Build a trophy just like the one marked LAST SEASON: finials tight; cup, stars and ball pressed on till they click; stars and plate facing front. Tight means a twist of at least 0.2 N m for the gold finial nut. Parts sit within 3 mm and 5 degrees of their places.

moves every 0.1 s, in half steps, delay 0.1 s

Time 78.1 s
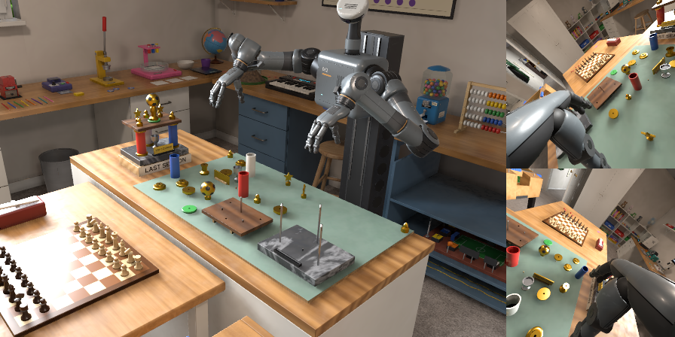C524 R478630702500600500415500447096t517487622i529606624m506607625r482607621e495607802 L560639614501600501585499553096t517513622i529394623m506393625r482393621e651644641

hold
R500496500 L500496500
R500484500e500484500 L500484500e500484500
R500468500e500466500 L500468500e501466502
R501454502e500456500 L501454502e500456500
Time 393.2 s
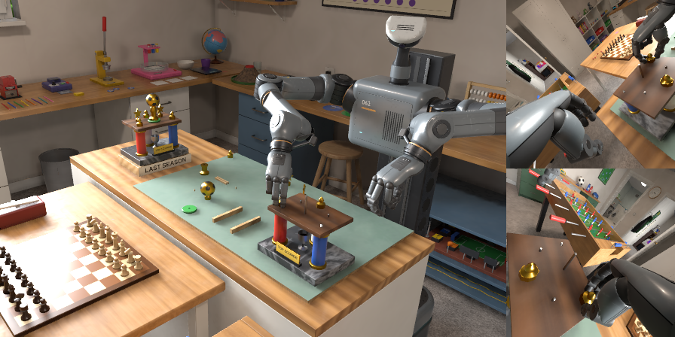C524 R523657547499600498471498404016t516530623i525565625m506560624r487540559e514604662 L583638505500600501588500547035t517479623i526428624m506428624r487460566e690591545

R499500498499598503500i499488497r500501499
R498500497499598503500e536496431
R498500497501598502500
R496500498501598502500
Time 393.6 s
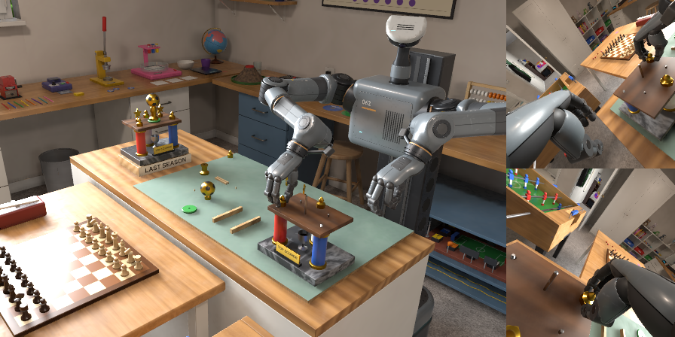C524 R523657547498600498410497456016t515529623i525564625m506559624r487542557e521605646 L583638505500600501588500547035t517479623i526428624m506428624r487460566e690590545

R496500498502598503500
R498500497504598502500t505520494i499491497m500495498r500501500e579504416
R499502498503592501500e584480425
R497500499501584502500e588472434
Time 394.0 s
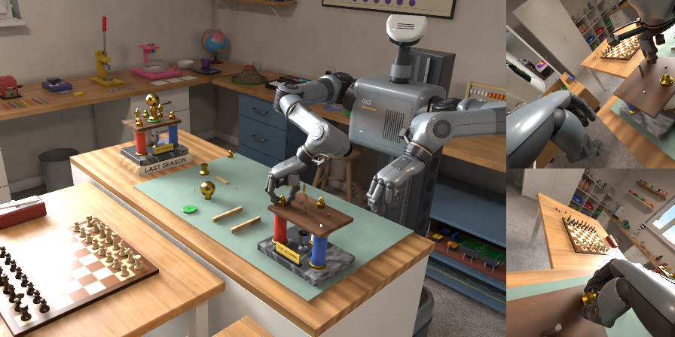C524 R523657547497600500402498519016t514528623i525563625m506559624r487542557e532606633 L583638505500600501588500547035t517479623i526428624m506428624r487460566e690590545

R496500498501566502500t504512497i500494498m500497499e585486444
R496498498501536502500t500502500i500499500m500499500
Rt500499500i500501500m500501500
Rt500498500i500501500m500501500
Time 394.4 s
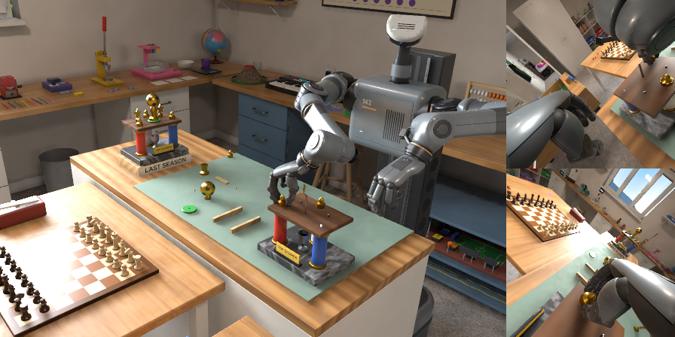C524 R524657547497600502421497562018t514527624i525564625m506560624r486543557e548603622 L583638505500600501588500547035t517479623i526428624m506428624r487460566e690590545

Rt501498500i500502500m500502500
Rt501499500i500503500m500503500
Rt502497500i500505500m500509500r500499503
Rt503497500r500498506
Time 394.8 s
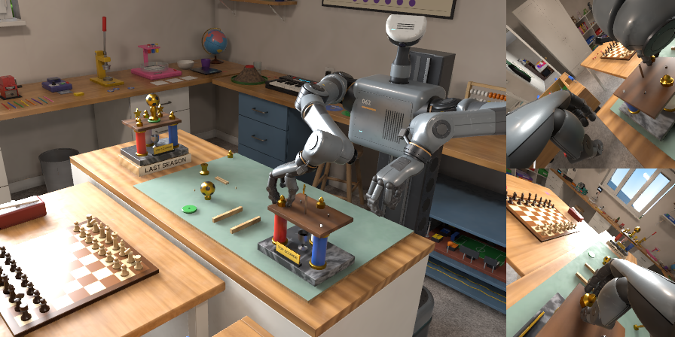C524 R523657547497600502421497562024t514524624i525566625m506562624r486543557e548603622 L583638505500600501588500547035t517479623i526428624m506428624r487460566e690590545

Rt502498500m500505500r500498507
Rt501501500r500499505
Rr500499504
hold
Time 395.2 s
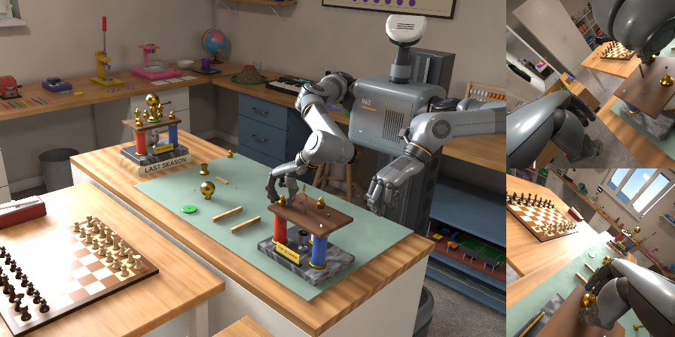C524 R523657547497600502421496562031t516522624i526570625m506570624r487541564e548603622 L583638505500600501588500547035t517479623i526428624m506428624r487460566e690590545

Rr500500502
hold
hold
R500500500500466500500e460474527
R500500500500432500500
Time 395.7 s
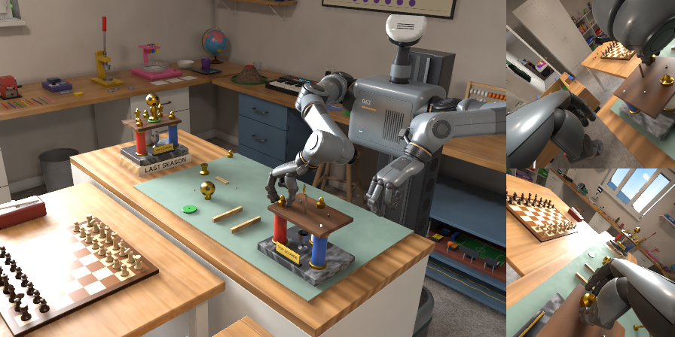C524 R523657546497600502419496559030t517523624i526570625m506570624r487540567e548603622 L583638505500600501588500547035t517479623i526428624m506428624r487460566e690590545

R498500504499416498500
R498500504499408498500
R498500501500404500500e433470576
R500500500500404500500
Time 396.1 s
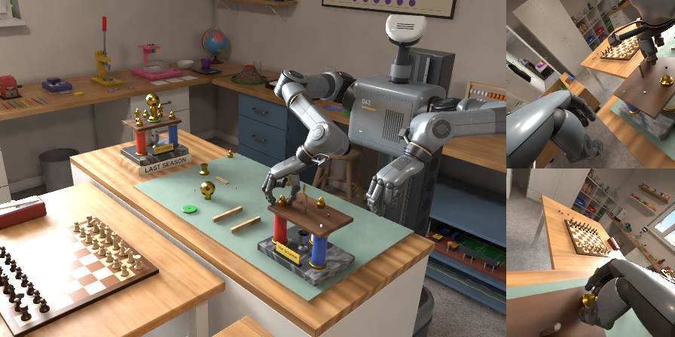C524 R523657547496600500400496496030t517523624i526570625m506570624r487540567e531596635 L583638505500600501588500547035t517479623i526428624m506428624r487460566e690590545

R502498499499404498500
R500500500501404497500e455494573
R497500499499404498500
R497498499499404498500
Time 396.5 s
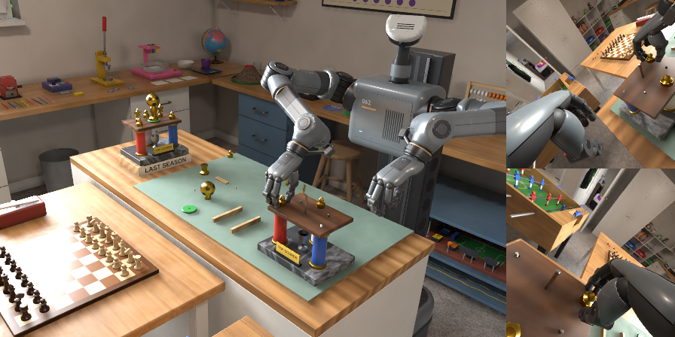C524 R523657546497600499429497430030t517523624i526570625m506570624r487540567e520592651 L583638505500600501588500547035t517479623i526428624m506428624r487460566e690590545

R497498499499410498500
R497500499499418498500e491496525
R499500498499424498500
R498496497499428498500
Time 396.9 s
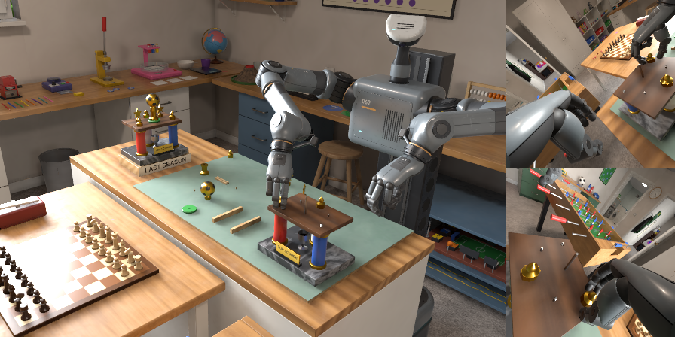C524 R523657547499600498487498401030t517523624i526570625m506570624r487540567e516593661 L583638505500600501588500547035t517479623i526428624m506428624r487460566e690590545

R498498497499428498500e496542491
R499500498500426500500e497580478
R497502499500418500500
R496502501500412500500t500505500i500496500m500497500
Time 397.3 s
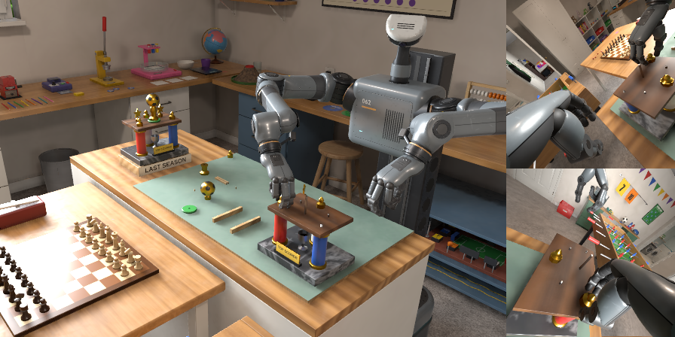C524 R523657546500600498542498409030t517523624i526570625m506570624r487540567e515603659 L583638505500600501588500547035t517479623i526428624m506428624r487460566e690590545

R499498498500414500500t500506500i499495500m500495500
R503498498501418502500t500506500i499494500
R504500499503446501500t500505500i500499500m500495500e553508429
R501502502503480501500t500500499m500495500
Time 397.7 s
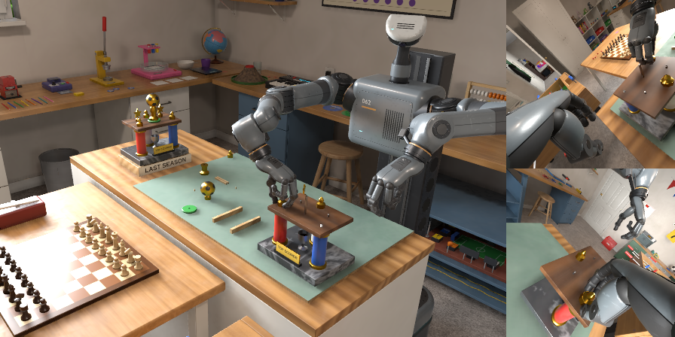C524 R523657546502600498587497451022t517527624i525566625m506565624r487540567e524610642 L583638505500600501588500547035t517479623i526428624m506428624r487460566e690590545

R499502503501496502500t500501499m500495500
R499500503501502502500m500495500
R498500501501528502500t501508499i500495499m500498499r500500499
R498500501501560502500t502515497i499492498m500495497r500500497
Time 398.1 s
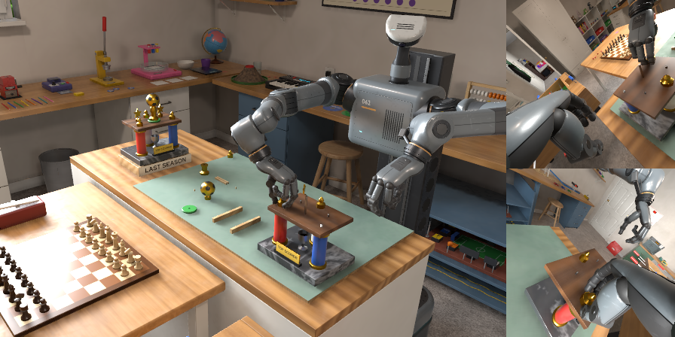C524 R523657546502600499587498451021t516527624i525567625m506561625r487540567e527611639 L583638505500600501588500547035t517479623i526428624m506428624r487460566e690590545

R498500504500580500500t502521494i499490497m500493496
R499500503499588498500r500500497
R501500502498590501500t503518494i499489497m500493497r500500497
R503500501498588501500r500500497
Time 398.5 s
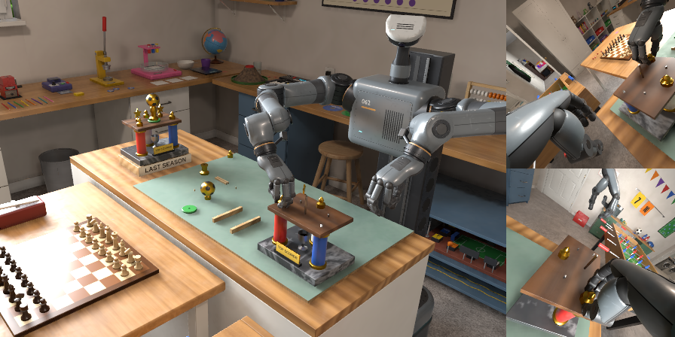C524 R523657546501600498544498410016t515531623i525566625m506560624r487540563e516611655 L583638505500600501588500547035t517479623i526428624m506428624r487460566e690590545

R502500499497584499500r500500497e490468528
R500500500497582499500
R500500500500586500500r500501497
R500500500500590500500
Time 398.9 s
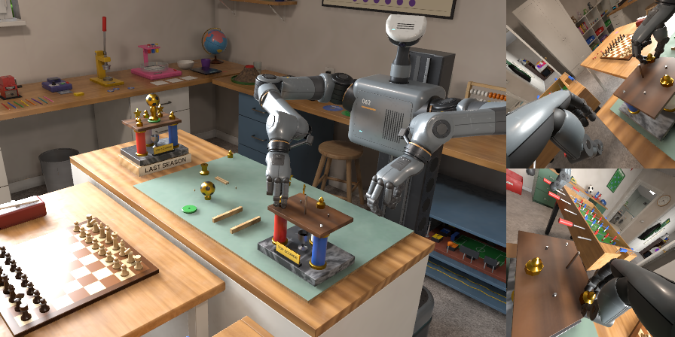C524 R523657547499600498481498402016t516530623i525565625m506560624r487540560e513605663 L583638505500600501588500547035t517479623i526428624m506428624r487460566e690590545

R499500498498594501500e517496457
R499500498499598503500t504518495r500501499
R498500497501598502500
R498500497501598502500e546500421
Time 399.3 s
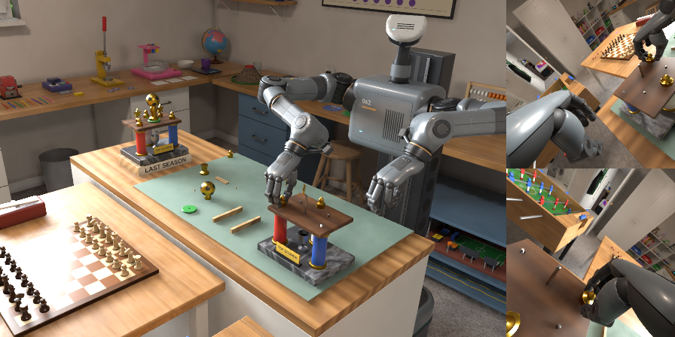C524 R523657547498600498421497438016t516529623i525565625m506559624r487542557e517605654 L583638505500600501588500547035t517479623i526428624m506428624r487460566e690590545

R498500497501598502500
R498500497501598502500
R498500497500598500500e574506420
R496500498500592500500e580484425
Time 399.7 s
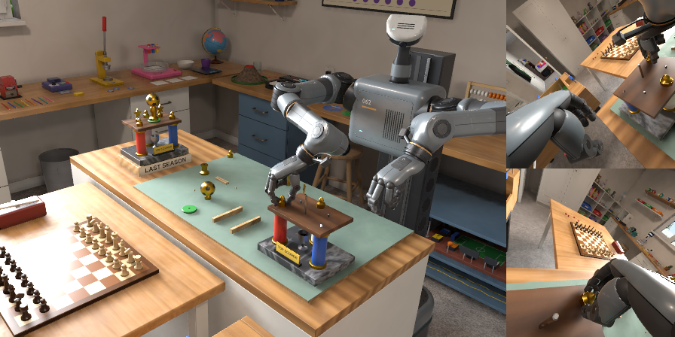C524 R523657547497600500400497508016t515528624i525564625m506559624r487542557e528606637 L583638505500600501588500547035t517479623i526428624m506428624r487460566e690590545

R497500499501584502500e588474430
R496500498501570502500t504513497i500495499m500497499e588480441
R496498498500538500500t501503500i500499500m500499500
R494498499500512500500t500499500i500501500m500501500
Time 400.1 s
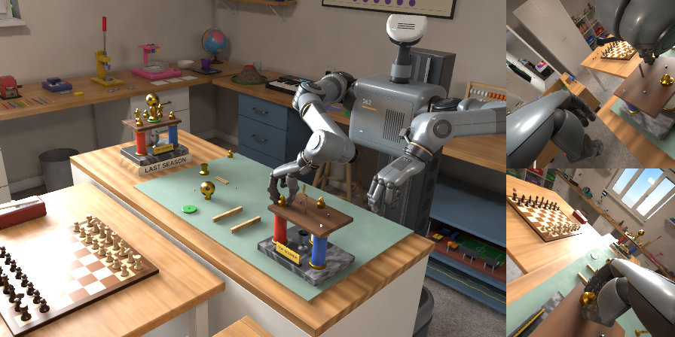C524 R524657547497600501421497561018t514528624i525565625m506560624r487542557e547603622 L583638505500600501588500547035t517479623i526428624m506428624r487460566e690590545

Rt500498500
R497500499t501499500i500502500m500502500
Rt501499500i500503500m500502500
Rt502497500i501506500m500508500r500499502
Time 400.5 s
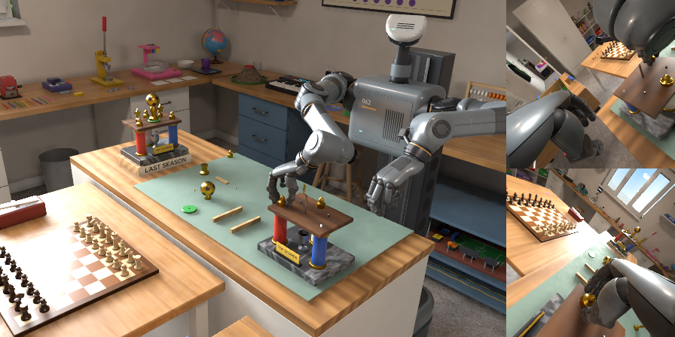C524 R523657547497600501421497561023t513524624i525566625m506562624r487542557e548603622 L583638505500600501588500547035t517479623i526428624m506428624r487460566e690590545

Rt503497499i500504500m500508500r500499505
Rt503499499r500498506
Rt502501500r500499506
Rr500500504
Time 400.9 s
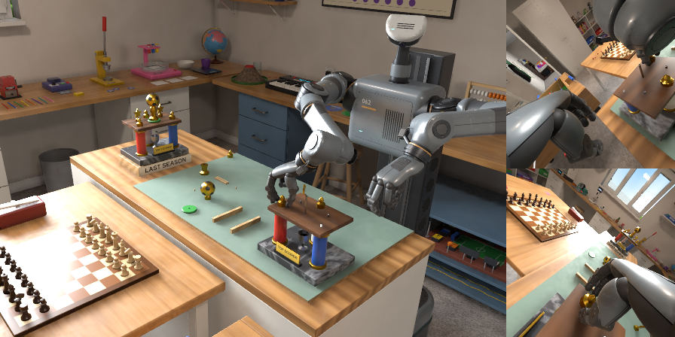C524 R523657547497600502421497561031t516522623i526570625m506570624r487540563e548603622 L583638505500600501588500547035t517479623i526428624m506428624r487460566e690590545

Rr500500503
hold
hold
R500500500500468500500
R500500500500434500500e429464549
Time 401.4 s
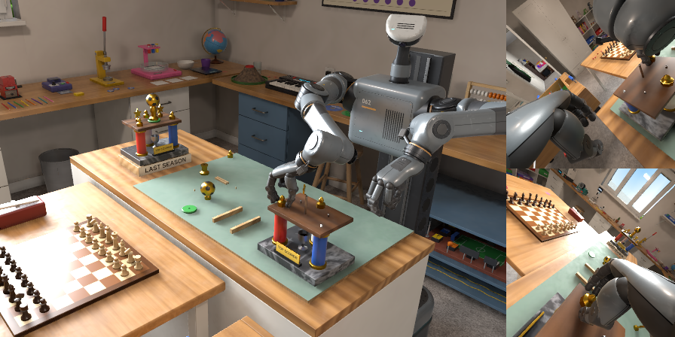C524 R523657547497600502421497561030t517523624i526570625m506570624r487540566e548603622 L583638505500600501588500547035t517479623i526428624m506428624r487460566e690590545

R498498504500418500500
R499498503499410498500
R500500500499404498500e430476575
R500500500500402500500
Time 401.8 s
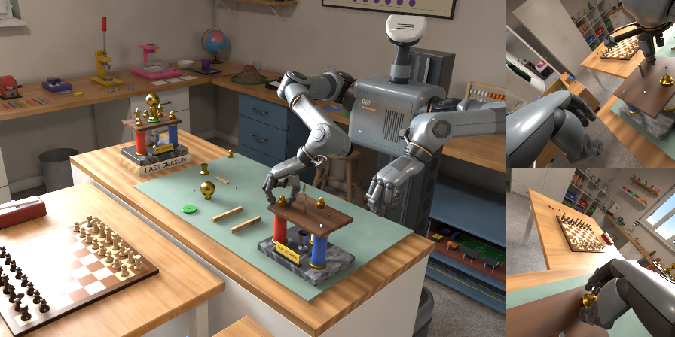C524 R523657546497600500400497498030t517523624i526570625m506570624r487540566e528594639 L583638505500600501588500547035t517479623i526428624m506428624r487460566e690590545

R500500500500402500500e447484579
R498500501501402497500
R498500501501402497500
R499500498499402498500e469508562
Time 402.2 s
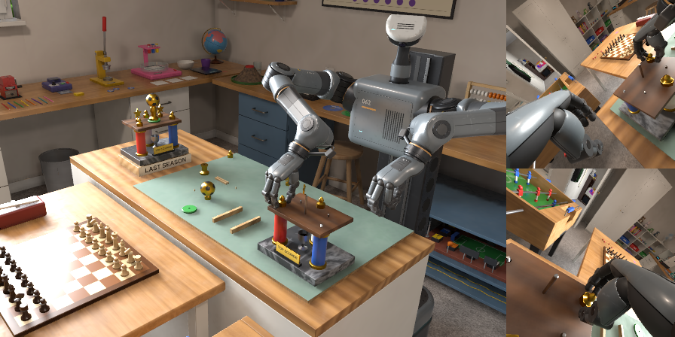C524 R523657547497600499422497437030t517523624i526570625m506570624r487540566e520592651 L583638505500600501588500547035t517479623i526428624m506428624r487460566e690590545

R499500498499408498500
R498498497499418498500e492492524
R498498497499426498500
R496498498499428498500
